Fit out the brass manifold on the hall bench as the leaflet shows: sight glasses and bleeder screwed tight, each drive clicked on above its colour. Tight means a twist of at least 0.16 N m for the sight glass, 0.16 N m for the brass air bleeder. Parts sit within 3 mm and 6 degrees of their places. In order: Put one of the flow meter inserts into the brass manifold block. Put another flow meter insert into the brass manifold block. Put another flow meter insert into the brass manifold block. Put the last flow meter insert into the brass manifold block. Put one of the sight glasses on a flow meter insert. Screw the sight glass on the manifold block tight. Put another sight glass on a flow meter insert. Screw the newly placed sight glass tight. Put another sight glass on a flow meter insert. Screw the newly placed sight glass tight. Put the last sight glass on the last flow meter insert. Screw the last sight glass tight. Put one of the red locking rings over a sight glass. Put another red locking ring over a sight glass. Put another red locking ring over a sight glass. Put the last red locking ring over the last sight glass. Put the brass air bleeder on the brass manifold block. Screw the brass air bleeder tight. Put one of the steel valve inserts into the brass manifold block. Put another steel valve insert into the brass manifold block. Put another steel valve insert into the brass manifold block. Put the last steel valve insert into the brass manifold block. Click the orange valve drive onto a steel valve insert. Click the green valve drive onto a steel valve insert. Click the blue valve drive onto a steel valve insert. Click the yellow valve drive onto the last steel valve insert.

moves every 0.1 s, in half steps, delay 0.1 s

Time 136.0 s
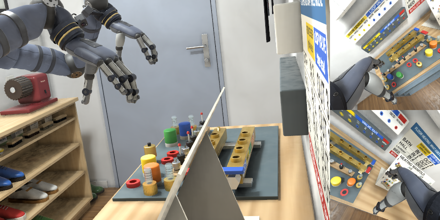C512 R466539466500600500595500468096t515488623i521606624m504606625r487607622l472604602e390514417 L472532570500600500405500532096t515512623i521394624m504394625r487393622l472396602e411532629

hold
B505500504
B517500515
B532501528
R511506502 L511506502 B544502539
B551502544
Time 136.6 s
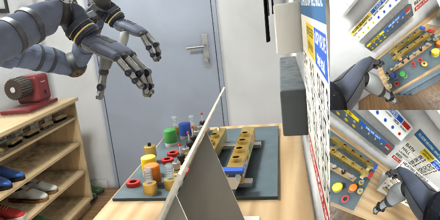C512 R477539472501600500596499474096t515488623i521606624m504606625r487607622l472604602e402514417 L477531576501600500404501526096t515512623i521394624m504394625r487393622l472396602e413532630

B552502545
B547502542
B538501533
B524501520
L493496498
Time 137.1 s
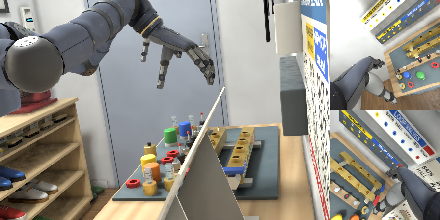C512 R509540490500600500599500488096t515488623i521606624m504606625r487607622l472604602e443514425 L493532593500600500401500512096t515512623i521394624m504394625r487393622l472396602e419532637

R492496496 L492496496
hold
L496496498
hold
hold
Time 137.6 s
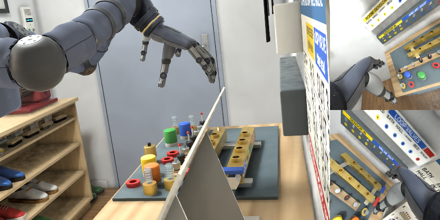C512 R509539490500600500599500489096t515488623i521606624m504606625r487607622l472604602e446514425 L492531593500600500401500511096t515512623i521394624m504394625r487393622l472396602e420532637

hold
hold
hold
hold
hold
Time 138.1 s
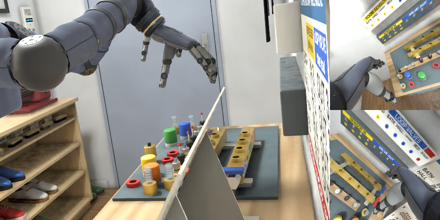C512 R509539490500600500599500489096t515488623i521606624m504606625r487607622l472604602e446514425 L492532593500600500401500511096t515512623i521394624m504394625r487393622l472396602e420532637

Lr500504501
Li501500500m501500500r500524499l501512505
Li502500500m502500500r501557481l505543504
Li502500500r502558455l507562480
Lr503535451l505547456
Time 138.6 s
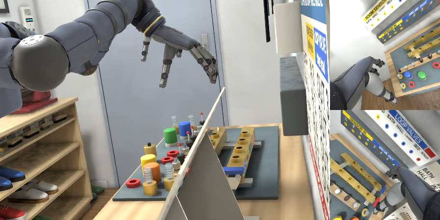C512 R509539490500600500599500489096t515488623i521606624m504606625r487607622l472604602e446514425 L493532593500600500401500511096t515512623i523395624m505394625r488440611l475428608e420532637

Lr501509470l502519459
Ll500501478
Lr500500498l501500495
R498496497 L502498499r500500498l501500498
R491486492500498500500 L506492498500498500500l501500498
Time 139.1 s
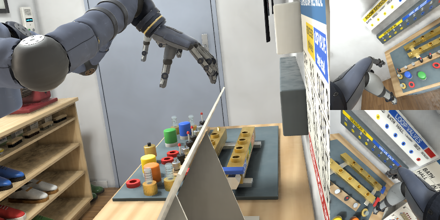C512 R509539490500600500599500489096t515488623i521606624m504606625r487607622l472604602e446514425 L493532593500600500401500511096t515512623i523394624m506394625r490460570l479462562e420532637

R480476480500496500500 L513494498500496500500t500499500i500503501m500501500r500499496l500499498
R456480455500494500500 L529518495500492500500t500494502i500505502m500503501r500500497l500499498
R436488433500492500500 L545546493500488500500t500496501i500507501m500505500r500500498l500499499
R428498424500490500500 L554566492500484500500t500489501i500512500m500511500
R425508424501490502500 L555580493502484499500t500488500i501508499m500511499
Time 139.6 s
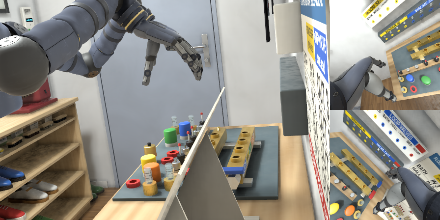C512 R498535479501600500600499494096t515488623i521606624m504606625r487607622l472604602e440513414 L501538593499600500400499503092t515507624i523402627m506398626r490460566l479461559e424534634

R424514427501492502500 L551588491502484499500t500489500i501504498m500511500
R424516427500490503500 L548590491499482498500t500490500i500508499m500512500
R426524426500490503500 L546592491499482498500t500488500i500512500m500512500
R429532426500490500500 L540592490502482499500t500489500i500512500m500512500
R434540430500490500500 L534590492502482499500t500490500i500512500m500512500
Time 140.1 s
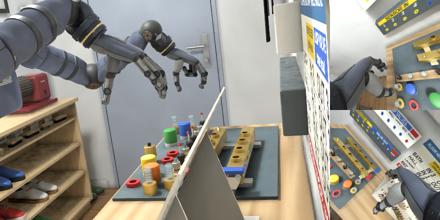C512 R477540459501600500600499503096t515488623i521606624m504606625r487607622l472604602e419516391 L515562590499600500401499487054t515488625i524418625m506418625r490460566l479461559e427544626

R442544441500492503500 L528582494500484497500t500491500i500505500m500505500
R462538463500494503500 L516562498500490497500t500498500i500505500m500505500
R484528485 L506538501t500497500i500504500
R495514496 L502518503500498500500t500496499m500503499
R500504500500500500500 Lt500499500i500501500m501501500
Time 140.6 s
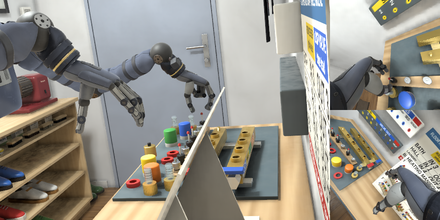C512 R467550448500600500600500509096t515488623i521606624m504606625r487607622l472604602e397517380 L520579589500600500403500478035t515479625i524429625m506429625r490460566l479461559e427552620

Lt500495499i500503499m500503499
R499500498 L499498498t500501500i500500499m500500501
Lt500499500i500499500
Lt500501501
hold
hold
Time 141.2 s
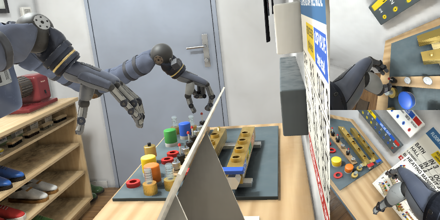C512 R467550448500600500600500509096t515488623i521606624m504606625r487607622l472604602e397517380 L520579589500600500403500477032t515477625i524429625m506429626r490460566l479461559e427552620

L500510500
L500522500t500500499
L500534500
L501542502
L501538502
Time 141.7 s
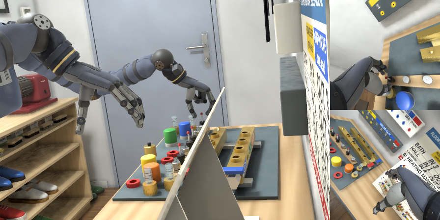C512 R467550448500600500600500509096t515488623i521606624m504606625r487607622l472604602e397517380 L520585589500600500403500477032t515477624i524429625m506429626r490460566l479461559e426553620

L500528500
L500516500
L500508500
L500504500
hold
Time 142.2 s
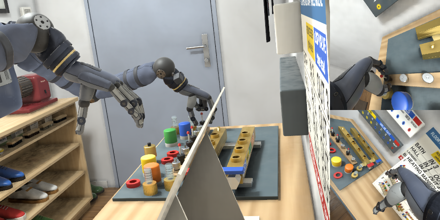C512 R467550448500600500600500509096t515488623i521606624m504606625r487607622l472604602e397517380 L520590589500600500403500477032t515477624i524429625m506429626r490460566l479461559e424556619

hold
Lt500497500i500503500m500505499
Lt500496500i500504500m500506499
Li500504500m500506499
Lt500497500i500504500m500505500
Lt500497500i500504500m500504500
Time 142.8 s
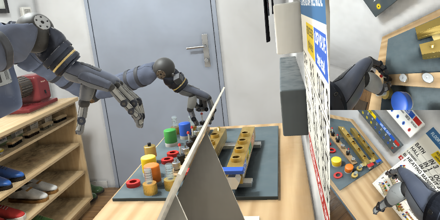C512 R467550448500600500600500509096t515488623i521606624m504606625r487607622l472604602e397517380 L520590589500600500403500477024t515473624i524433625m506435625r490460566l479461559e424556619

Lt500497500i500504500m500504500
Lt500497500i500504500m500504500
Lt500497500i500504500m500504500
Lt500501500i500505500m500499500
L500498500t500499500i500503500m500501500
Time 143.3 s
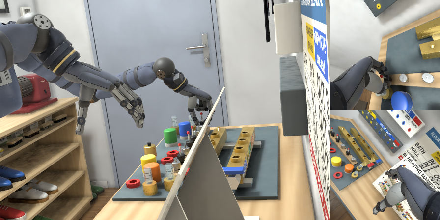C512 R467550448500600500600500509096t515488623i521606624m504606625r487607622l472604602e397517380 L520590589500600500403500477016t515470624i524439625m506440625r490460566l479461559e424556619

L500496500t500494499m500503499
L500492500t501488497i499502498m500506498r500500497l500500497
L501488502t501490497m500504498
L501484502t501490497i499504498m500504498r500500497l501500497
L502480499m500505498r500500497l501499498
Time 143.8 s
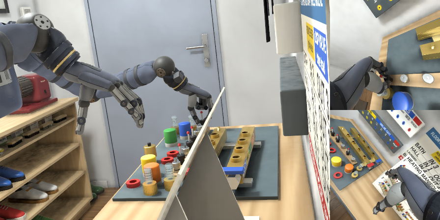C512 R467550448500600500600500509096t515488623i521606624m504606625r487607622l472604602e397517380 L520589589500600500403500477013t515469624i524440625m506441625r490460564l478460557e425555619

L500472497500502500500t500492498l501499498
L500464490500506500500r500500497l500500498
L504454462500514500500
L505448431500522500500i499504499r500499497l500500498
L507454410500526500500
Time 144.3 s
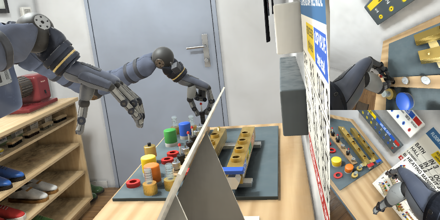C512 R467550448500600500600500509096t515488623i521606624m504606625r487607622l472604602e397517380 L521580586500600500402500482013t515469624i524440625m506441625r490460560l479460554e428553619

L508462398500526500500
L509468396500526500500r500499499l500499499e545492456
L510474397500528500500
L508482398500528500500
L509492400498526501500r500499499l500499499
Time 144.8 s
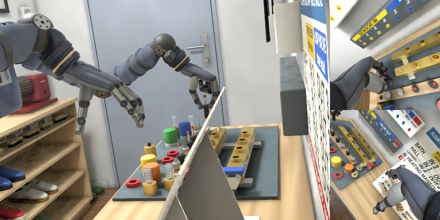C512 R467550448500600500600500509096t515488623i521606624m504606625r487607622l472604602e397517380 L523570559500600500400500508013t515469624i524440625m506441625r490459557l478459552e440551607

L507506407498524501500
L505520421499520498500
L504526452499514498500r499499499
L500526483
L499518498500502500500t500490498i499505499
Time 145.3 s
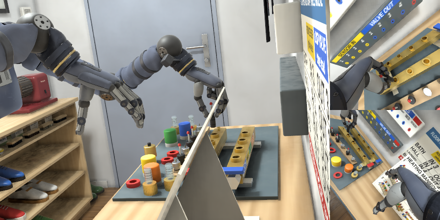C512 R467550447500600500600500509096t515488623i521606624m504606625r487607622l472604602e397517380 L525572536500600500404500528013t515469624i524440625m506441625r490458556l478458551e446552594

hold
L500500500499500498500t500491498i499504499
hold
L500498500
hold
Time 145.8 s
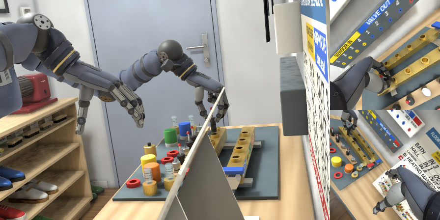C512 R467550448500600500600500509096t515488623i521606624m504606625r487607622l472604602e397517380 L525575536500600500404500529013t515469624i523440625m506441625r490457556l478458551e445553594

hold
hold
L502504499501500502500
L502508496502500503500
L500514497502500503500
L499518498
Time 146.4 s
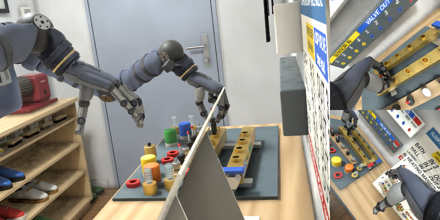C512 R467550448500600500600500509096t515488623i521606624m504606625r487607622l472604602e397517380 L525576535499600501404499529013t515469624i523440625m506441625r490457556l478458551e446552593

L500514500
hold
L498500501
hold
hold
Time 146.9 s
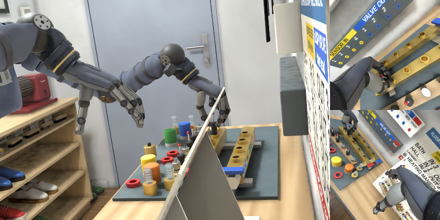C512 R467550448500600500600500509096t515488623i521606624m504606625r487607622l472604602e397517380 L525578535498600501404498529013t515469624i523440625m506441625r490457556l478458551e445553593

L500512500
L500522500
L499526498
L497524500t500493498i500503499m500504498
L497516500t500498500i500501500m500501500
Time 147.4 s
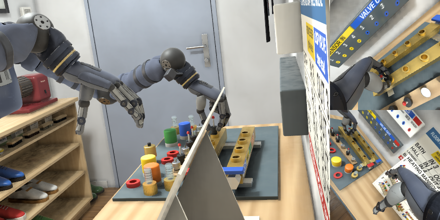C512 R467550448500600500600500509096t515488623i521606624m504606625r487607622l472604602e397517380 L525582535498600501404498529013t515469624i523440625m506441625r490457556l478458551e444555593

L500504500500498500500t500501500i500499500m500499500
Lt500502500i500498500m500497500
L500498500t500503500i500496500m500496500
L500484500t500504500i500496500m500495501
L498466501t500506500i500492500m500490501r500500503l501502503
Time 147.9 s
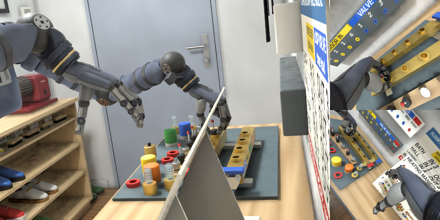C512 R467550448500600500600500509096t515488623i521606624m504606625r487607622l472604602e397517380 L525584535498600501404498528018t515472625i524437626m506439625r490457556l478458551e444555593

L492448506t500504500i500494500m500492500r500501504l501503505
L484440515m500496500r500502507l500501503
L462452536499500498500r500500504l500501505
L443476553r500499503e464502568
L439508556499502498500r500500502l501501504
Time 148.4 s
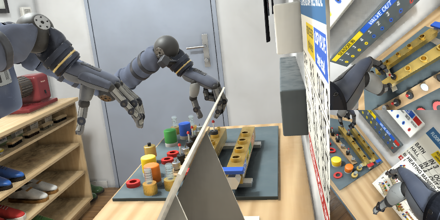C512 R467550447500600500600500509096t515488623i521606624m504606625r487607622l472604602e397517380 L520571539499600501404499528032t515477625i524430626m507430626r490459562l478460556e444553598

L451530547l501500502
L471540527r500501501
L489534508r500501501
L498520501
Lr500500501
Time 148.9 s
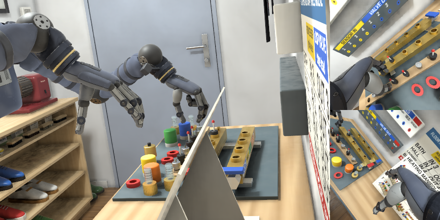C512 R467550448500600500600500509096t515488623i521606624m504606625r487607622l472604602e397517380 L510578549500600500404500529032t515477625i524430626m507430626r490460565l479461560e432556610

Lr500500501
hold
hold
hold
L500510500
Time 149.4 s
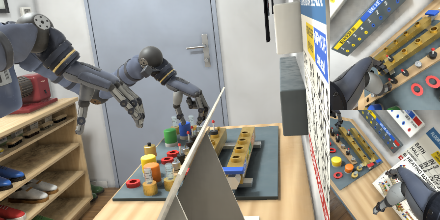C512 R467550448500600500600500509096t515488623i521606624m504606625r487607622l472604602e397517380 L510578549500600500404500529032t515477625i524430626m507430626r490460566l479461560e432556610

L498524501
L497540502
L497548502
L498540501
L500528500
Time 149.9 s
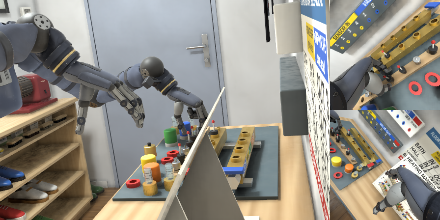C512 R467550448500600500600500509096t515488623i521606624m504606625r487607622l472604602e397517380 L509587550500600500404500529032t515477625i524430626m507430626r490460566l479461560e430559610

L499518498
L499508498
hold
hold
Lt500494500i500506500m500506500
hold
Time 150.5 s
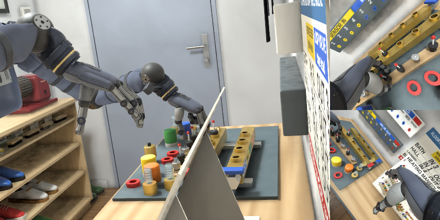C512 R467550448500600500600500509096t515488623i521606624m504606625r487607622l472604602e397517380 L509591549500600500404500529029t515476625i524431626m507431626r490460566l479461560e428560610

Lt500494500i500506500m500506500
Lt500495500i500506500m500506500
Lt500495500i500506500m500506500
Lt500497500i500506500m500506500
Lt500494498i499502499m500502498
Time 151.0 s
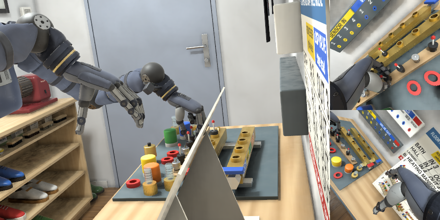C512 R467550448500600500600500509096t515488623i521606624m504606625r487607622l472604602e397517380 L509590549500600500404500529015t515470625i524439626m507439626r490460566l479461560e428560610

L500500500t501488496i499504498m499504497r500500497l500500498
L500496500t501483494i499506497m499506496l501500497
L498490501t501485495r500500497
L498484501i498508497m500507497r500500497l501499497
L500480500
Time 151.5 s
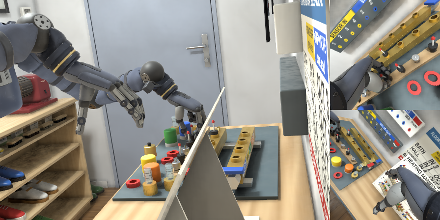C512 R467550448500600500600500509096t515488623i521606624m504606625r487607622l472604602e397517380 L509589550500600501404500529013t515467624i524439625m506439625r490460563l479461557e428560610

L502476499r500500497l500500498
L500472497500502500500r500499497l500500498
L502462486500504500500
L510446467500508500500r500499497l500499498
L519440446500510500500
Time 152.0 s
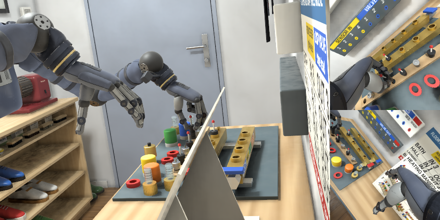C512 R467550448500600500600500509096t515488623i521606624m504606625r487607622l472604602e397517380 L510581547500600500405500531013t515468624i524439625m506440625r490459558l479460553e431558610

L525446431500512500500
L530460420500512500500r500499499l500499499
L532472413500512500500
L527490419500510500500
L523510437500508500500
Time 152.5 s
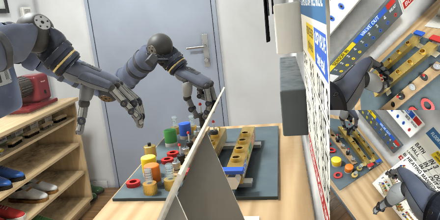C512 R467550448500600500600500509096t515488623i521606624m504606625r487607622l472604602e397517380 L517569526500600500409500542013t515468624i524439625m506440625r490458556l478458551e445552594

L515524461499506498500
L506526485499504498500
L500522497
hold
hold
